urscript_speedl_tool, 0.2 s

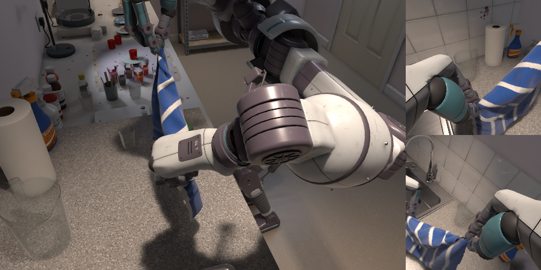R -92 290 653, 4 99 -10, -81 -3 -58, 0, tips 20 51 152, 31 65 155, 7 59 151. L -34 450 447, -3 89 45, 99 -1 10, 0, tips 19 -48 154, 30 -63 155, 6 -56 153. Camera 832, 1 63 78, 100 -1 0

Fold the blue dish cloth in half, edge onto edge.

speedl(in_tool([0.033, 0.031, -0.068, 0.00, 0.00, 0.00]), a=5) # right
rq_move(255) # right
set_thumb([0.000, 0.000, 0.000]) # right
set_index([0.000, 0.000, 0.000]) # right
set_middle([0.000, 0.000, 0.000]) # right
speedl(in_tool([0.056, -0.035, 0.173, 0.00, 0.39, 0.03]), a=5) # left
rq_move(255) # left
set_thumb([0.000, 0.000, 0.000]) # left
set_index([0.000, 0.000, 0.000]) # left
set_middle([0.000, 0.000, 0.000]) # left
